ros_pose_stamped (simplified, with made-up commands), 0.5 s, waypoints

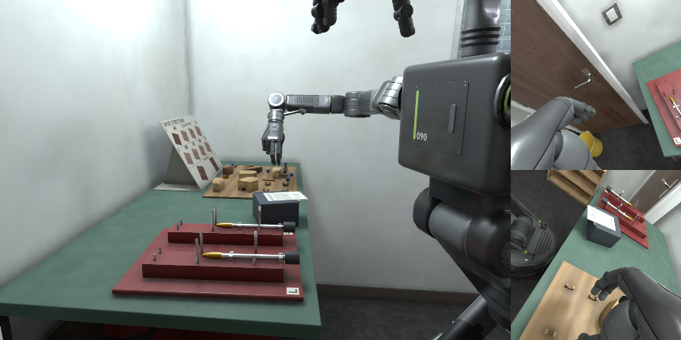R 277 -594 124, -8 -9 -99, 39 91 -12, 56, tips 15 11 124, 24 82 125, 6 82 125, -10 40 66, -21 39 60. L 356 223 445, 0 0 -100, -100 -10 0, 96, tips 15 12 123, 21 -106 124, 4 -106 125, -13 -107 122, -28 -104 102. Base. Camera 553 631 361, -15 -96 -22, -99 15 0
right_pose: {position: {x: 0.2769, y: -0.5939, z: 0.1243}, orientation: {x: -0.199, y: -0.978, z: 0.054, w: 0.029}}
right_gripper: {position: 0.0564}
right_thumb: {thumb_x: 0.0147, thumb_y: 0.0109, thumb_z: 0.1242}
right_index: {index_x: 0.0236, index_y: 0.0823, index_z: 0.1251}
right_middle: {middle_x: 0.0061, middle_y: 0.0823, middle_z: 0.1251}
right_ring: {ring_x: -0.0099, ring_y: 0.0403, ring_z: 0.0658}
right_little: {little_x: -0.0214, little_y: 0.0387, little_z: 0.0596}
left_pose: {position: {x: 0.3563, y: 0.2226, z: 0.4449}, orientation: {x: 0.741, y: -0.671, z: 0.000, w: 0.001}}
left_gripper: {position: 0.0960}
left_thumb: {thumb_x: 0.0151, thumb_y: 0.0120, thumb_z: 0.1231}
left_index: {index_x: 0.0211, index_y: -0.1057, index_z: 0.1242}
left_middle: {middle_x: 0.0040, middle_y: -0.1062, middle_z: 0.1253}
left_ring: {ring_x: -0.0125, ring_y: -0.1069, ring_z: 0.1215}
left_little: {little_x: -0.0281, little_y: -0.1044, little_z: 0.1022}
base: {forward: 0.0000, left: 0.0000, turn_left: 0.000}

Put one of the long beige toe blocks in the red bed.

right_pose: {position: {x: 0.2651, y: -0.6703, z: 0.1216}, orientation: {x: -0.441, y: -0.894, z: 0.058, w: 0.043}}
right_gripper: {position: 0.0562}
right_thumb: {thumb_x: 0.0148, thumb_y: 0.0110, thumb_z: 0.1242}
right_index: {index_x: 0.0236, index_y: 0.0825, index_z: 0.1251}
right_middle: {middle_x: 0.0060, middle_y: 0.0824, middle_z: 0.1251}
right_ring: {ring_x: -0.0099, ring_y: 0.0404, ring_z: 0.0656}
right_little: {little_x: -0.0212, little_y: 0.0388, little_z: 0.0597}
left_pose: {position: {x: 0.3563, y: 0.2227, z: 0.4447}, orientation: {x: 0.741, y: -0.671, z: 0.000, w: 0.001}}
